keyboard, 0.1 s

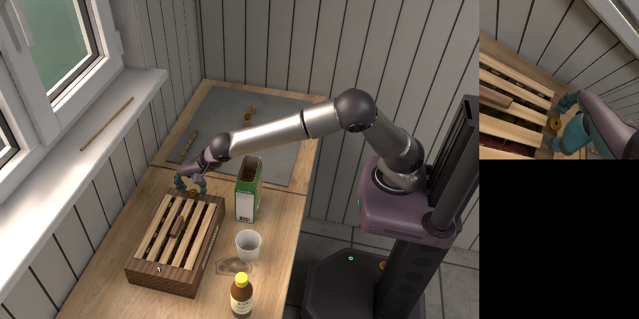R -151 943 850, 2 100 -1, -91 2 42, 52, tips 15 13 124, 24 80 125, 6 81 125, -10 40 63, -21 39 59. Base. Camera 1052, 0 69 72, 100 1 0

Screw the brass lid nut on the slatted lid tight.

> q7 x1
